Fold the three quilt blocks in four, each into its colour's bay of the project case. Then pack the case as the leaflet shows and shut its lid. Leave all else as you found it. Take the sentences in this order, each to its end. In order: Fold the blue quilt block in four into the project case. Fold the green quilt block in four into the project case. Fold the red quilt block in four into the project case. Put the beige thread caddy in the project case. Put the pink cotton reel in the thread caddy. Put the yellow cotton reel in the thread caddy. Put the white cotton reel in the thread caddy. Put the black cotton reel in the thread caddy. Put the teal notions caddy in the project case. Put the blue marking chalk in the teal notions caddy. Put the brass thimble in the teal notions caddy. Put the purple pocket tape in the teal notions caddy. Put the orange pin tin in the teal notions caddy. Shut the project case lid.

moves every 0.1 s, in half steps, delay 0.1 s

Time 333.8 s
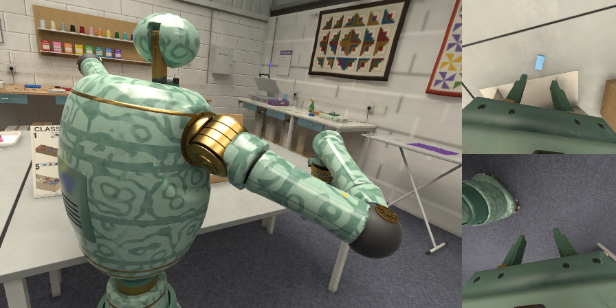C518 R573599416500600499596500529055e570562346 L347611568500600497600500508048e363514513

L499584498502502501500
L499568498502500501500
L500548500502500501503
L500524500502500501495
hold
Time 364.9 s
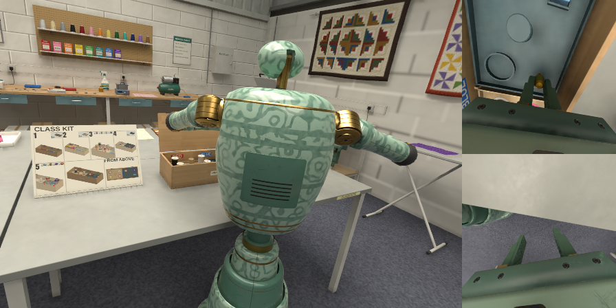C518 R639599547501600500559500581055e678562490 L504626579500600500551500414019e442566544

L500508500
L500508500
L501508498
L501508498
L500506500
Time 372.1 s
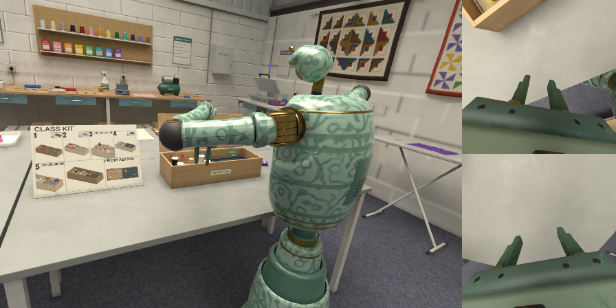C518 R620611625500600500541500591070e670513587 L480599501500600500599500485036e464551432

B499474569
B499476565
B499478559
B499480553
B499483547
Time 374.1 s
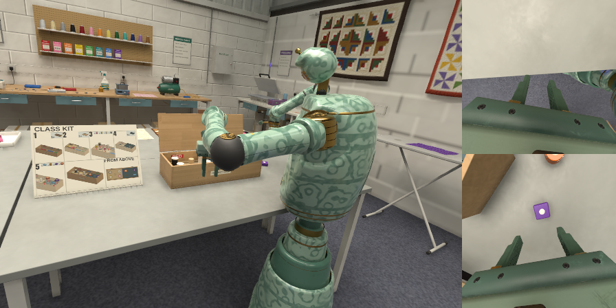C518 R575611641500600500505500600070e632513626 L490599474500600500597500522036e504551403

E355500
E370500
E397500
E432500
hold
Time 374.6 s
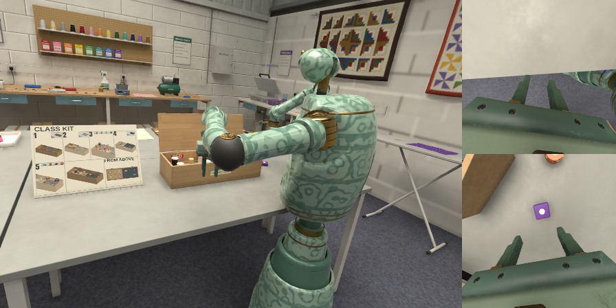C518 R575611641500600500505500600070e632513626 L490599474500600500597500522036e504551403

hold
hold
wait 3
R500502500
R496514502
R490530508500500500503
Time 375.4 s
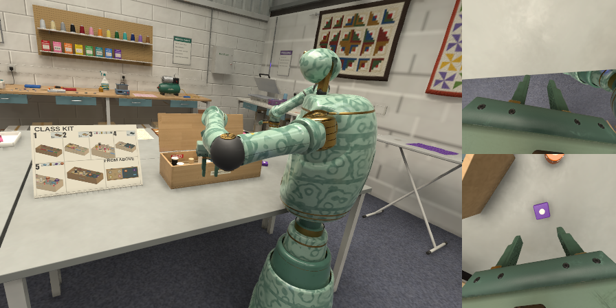C518 R575611641500600500505500600070e632513626 L490599474500600500597500522036e504551403

R485550512
R484564514500500500496
R485570512
R487572509
R492572505
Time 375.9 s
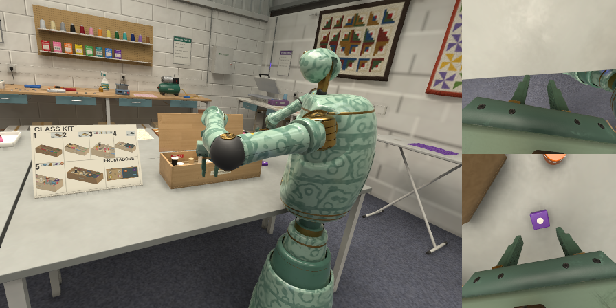C518 R571625644500600500505500600068e628526631 L490599474500600500597500522036e504551403

R495570504
R496558502
R497542501500500500503
R500522500
R503506499502500501496
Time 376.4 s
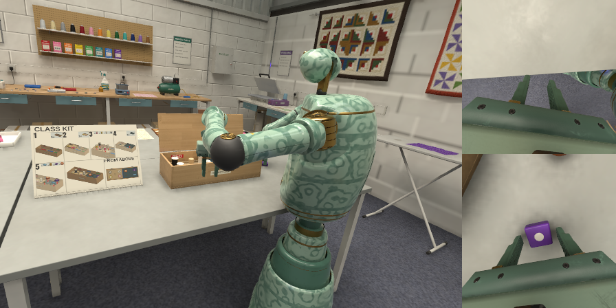C518 R570642645500600499505501600070e625541633 L490599474500600500597500522036e504551403

hold
hold
hold
hold
R498500499500500500486
R497500501500500500475
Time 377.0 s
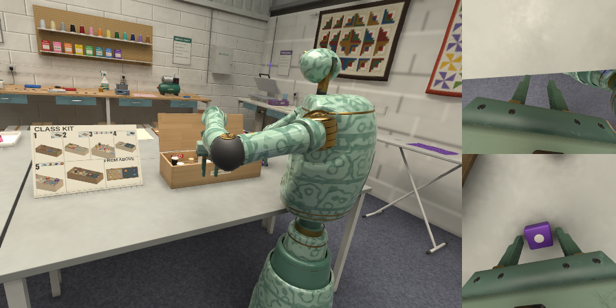C518 R570642645499600500505500600066e625541633 L490599474500600500597500522036e504551403

R497498501
hold
hold
hold
R501482498500500500490
R501460498
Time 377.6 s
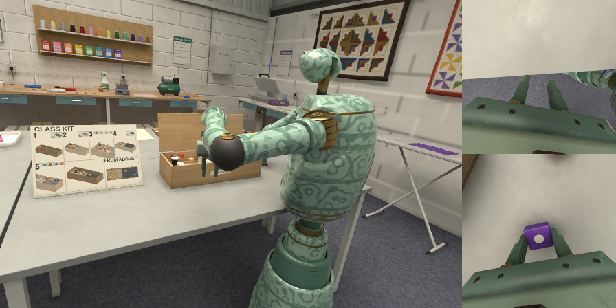C518 R569642645500600500505500600047e624542633 L490599474500600500597500522036e504551403

R500438500
R501422498498504499500
R498412492498512499500
R492410483498520499500
R487416475498524499500
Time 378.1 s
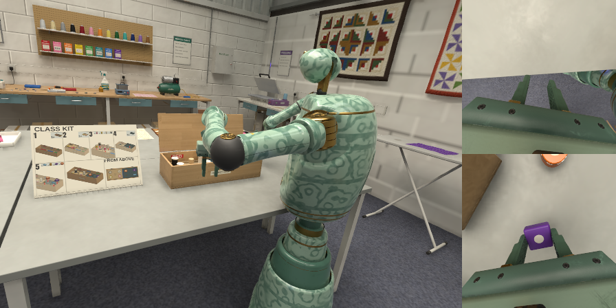C518 R569626644500600500509500600047e627528632 L490599474500600500597500522036e504551403

R481424469498524499500
R475440468500528500500e501482494
R471454468500530500500
R462462462498532499500
R456466458498534499500
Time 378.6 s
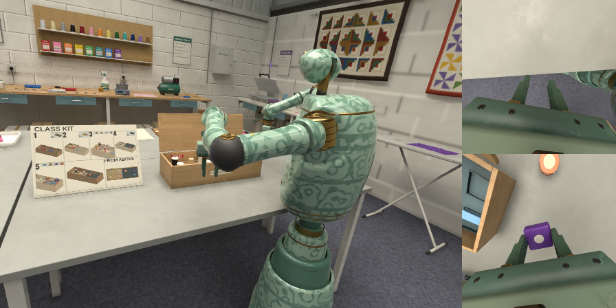C518 R564608637500600500533500595047e628520630 L490600474500600500597500522036e504552403

R450476455500534500500
R448482458500532500500
R455490467500526500500e475564517
R466496479499522502500e471518508
R470500484499518502500e461468502
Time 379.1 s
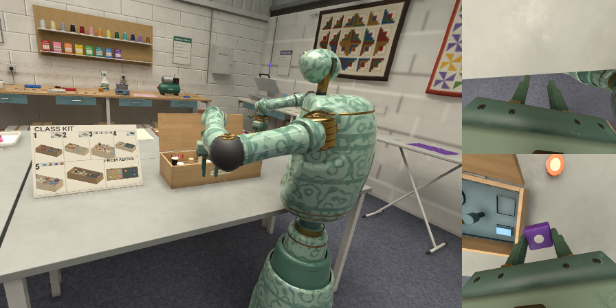C518 R551602626501600500558499581047e621531633 L490599474500600500597500522036e504551403

R465500480501516503500
R451500472501522503500
R437504465499528502500
R434508466499532502500
R440512472501532503500
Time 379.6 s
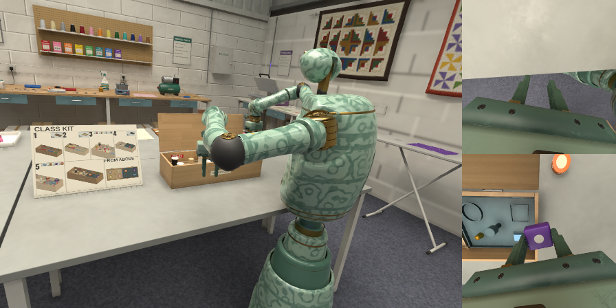C518 R540603620501600500574499568047e604518632 L490599474500600500597500522036e504551403

R454530483501524503500
R465550492499516502500
R476558501499510502500
R482552505501506503500
R491532504
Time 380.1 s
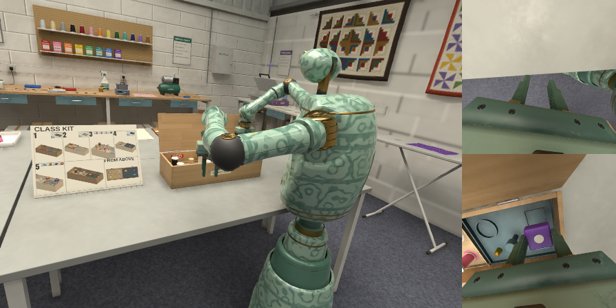C518 R529613616502600499586499552047e585516628 L490599474500600500597500522036e504551403

hold
hold
R502498501
hold
hold
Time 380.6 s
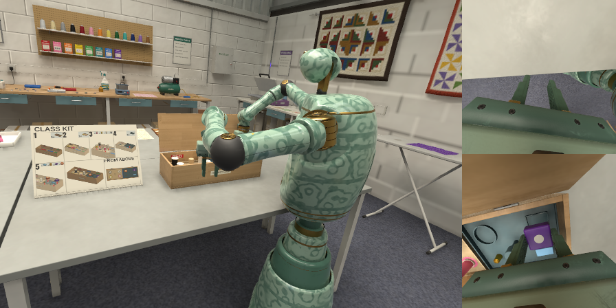C518 R528617616500600500586500551047e583518628 L490599474500600500597500522036e505551403

R501512503
R501526503
R498532503
R498530503501502503500
R498530503
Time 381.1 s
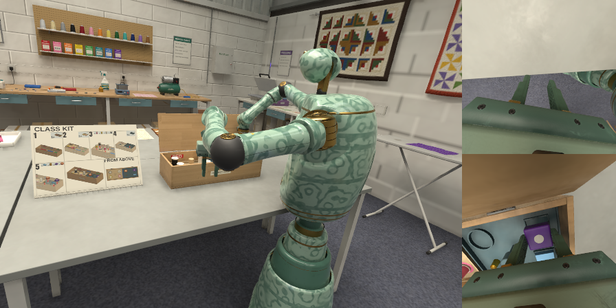C518 R527623617501600500586500551047e581520628 L490599474500600500597500522036e505551403

R500528504
R501518503
hold
hold
hold
hold
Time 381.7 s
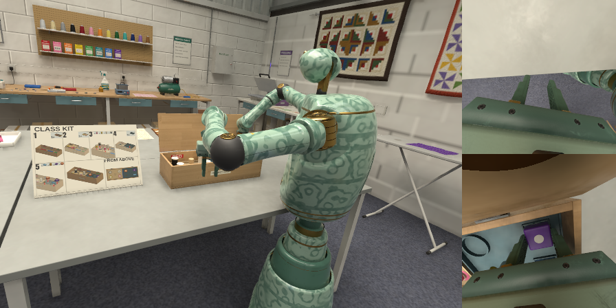C518 R527628617500600500587500550047e579523628 L490599474500600500597500522036e505551403

hold
R501502498
R499504497
R498506499
R500498500
hold
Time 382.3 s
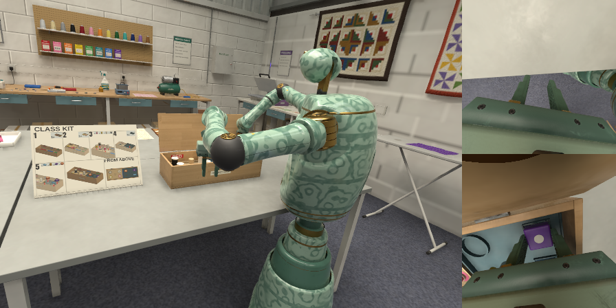C518 R527628617500600501587500550047e578523628 L490599474500600500597500522036e505551403

hold
hold
hold
hold
R501500498
R501502498
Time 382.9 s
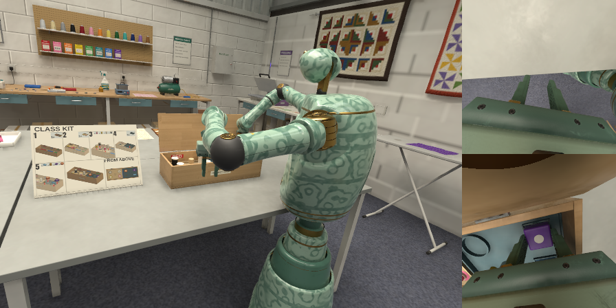C518 R527628617500600500587500550047e579523628 L490599474500600500597500522036e505551403

R501502498
R501504498
R501508498
R500500500
hold
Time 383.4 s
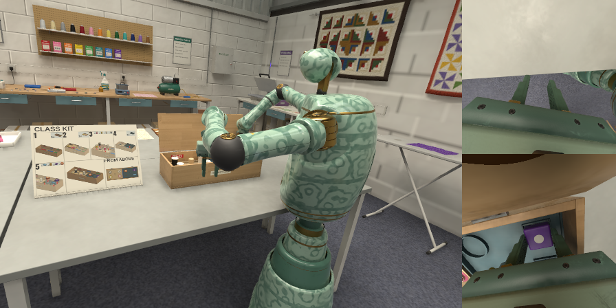C518 R527629617500600500587500550047e578523628 L490600474500600500597500522036e505551403

hold
hold
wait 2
R501498498
R502498497
R502498497
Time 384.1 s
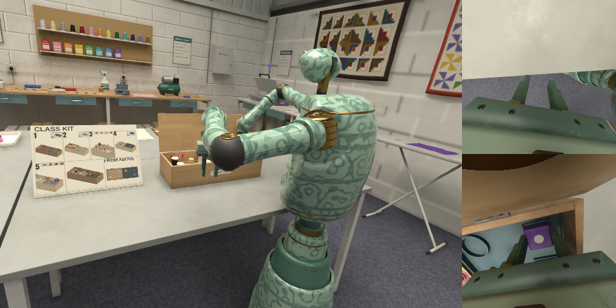C518 R527628617500600500587500550047e578523628 L490599474500600500597500522036e505551403

R502500497
R503502499
R503504499
R500504500
R500504500
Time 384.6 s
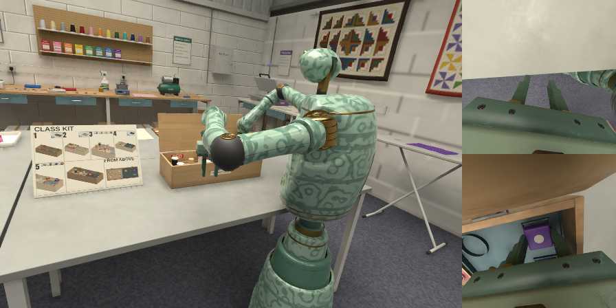C518 R527629617500600500587500550047e578523628 L490599474500600500597500522036e505551403

R500504500
R501504498
R501504498
R501504498
R500506500
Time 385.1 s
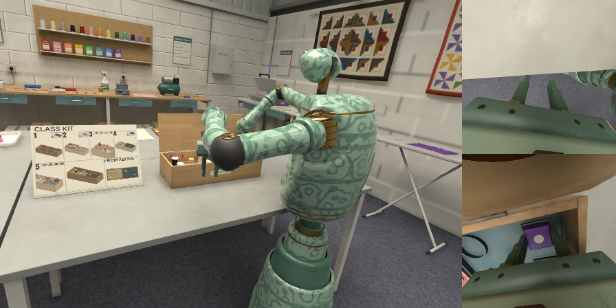C518 R527630617500600500587500550047e577524628 L490599474500600500597500522036e505551403

R500500500
hold
hold
hold
hold
hold
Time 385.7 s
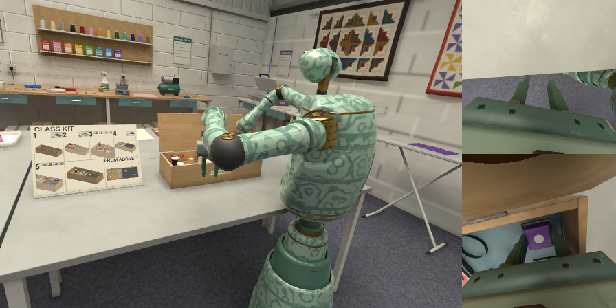C518 R527630617500600500587500550047e577524628 L490599474500600500597500522036e505551403

R503500499500500500514
R503500499500500500507
hold
R500500500
R500498500
R500480500
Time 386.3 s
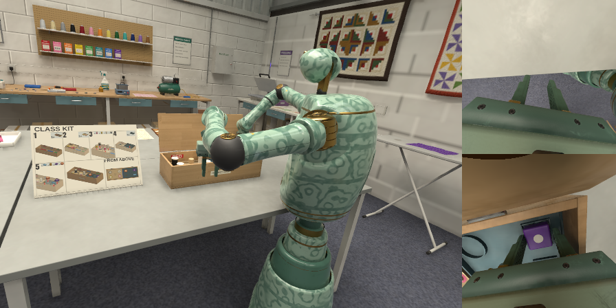C518 R527630616500600500587500550054e577523628 L490599474500600500597500522036e505551403

R500458500
R501446498
R503444499
R502446501
R500448500
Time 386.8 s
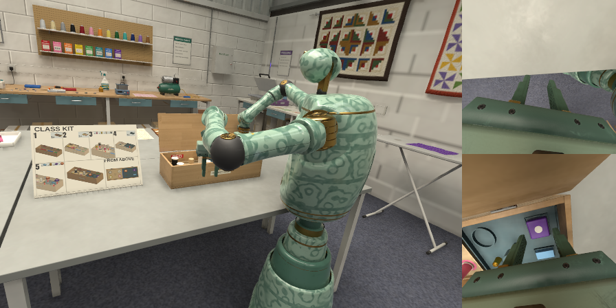C518 R527618617499600500587500550054e582518628 L490599474500600500597500522036e505551403

R501466498
R500486500
R500498500
hold
R502498501500500500504
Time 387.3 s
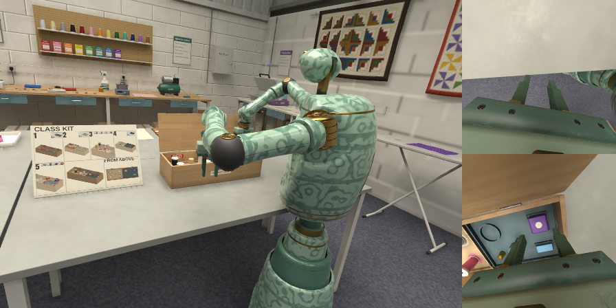C518 R527612616500600500587500550054e585514628 L490599474500600500597500522036e505551403

R507488504500494500500
R514476508500486500500
R522464514500476500500
R529456518500468500500
R531458522501466498500e557510514
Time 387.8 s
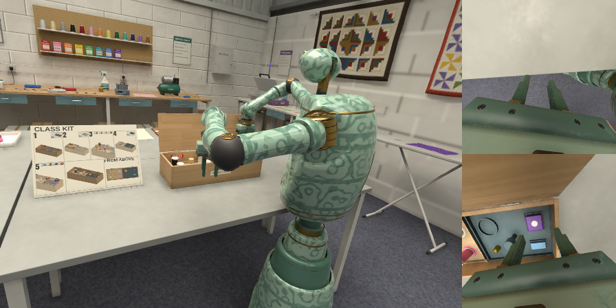C518 R531607619499600500579500561058e590514629 L490599474500600500597500522036e505551403

R533468523501466498504e555516513
R533482526501466498500
R534494528500466500500
R536500532500466500500
R539502536501466498503
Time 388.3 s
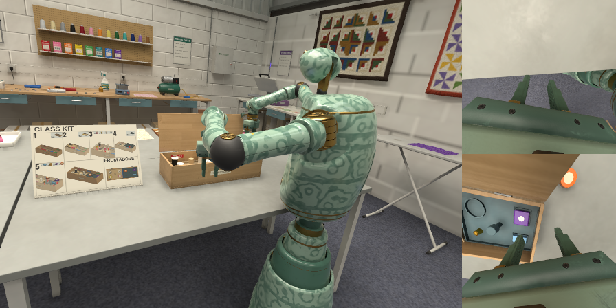C518 R539601626499600500556501583062e605518632 L490600474500600500597500522036e505551403

R538504541501464498500
R537506542501464498500
R533508545501466498500
R529510544501466498503
R526512542501466498500
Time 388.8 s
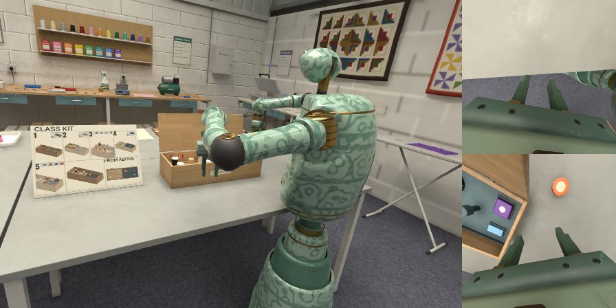C518 R548602637500600500526500596068e619532634 L490599474500600500597500522036e505551403

R521512542500466500500
R513510539500466500500
R507512535503466499503
R498514534503466499500e478442505
R489520536501466498500e461422506
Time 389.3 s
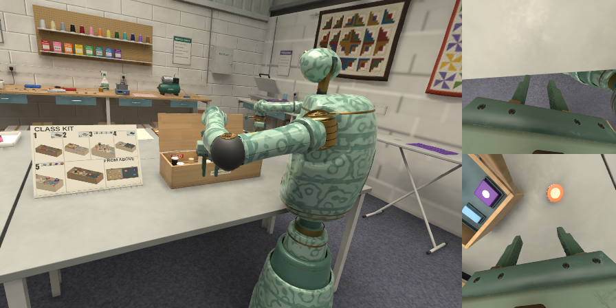C518 R552606647500600500494500600071e623543634 L490599474500600500597500522036e505551403

R482526540500466500500e446432504
R475532543500466500500
R473536547502466501500
R472544544501466503504
R469552535501472503500
